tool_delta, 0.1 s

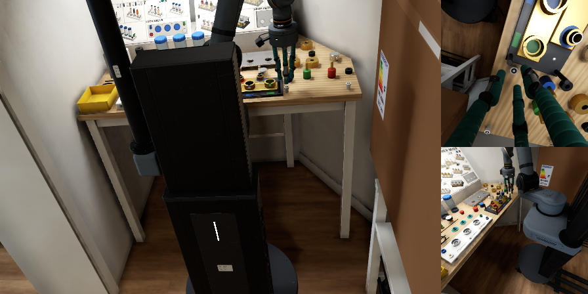R 129 746 1363, 0 100 -1, -83 0 56, 35. Base. Camera 1632, -9 60 79, 99 15 0

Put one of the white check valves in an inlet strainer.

R500500503500500500500
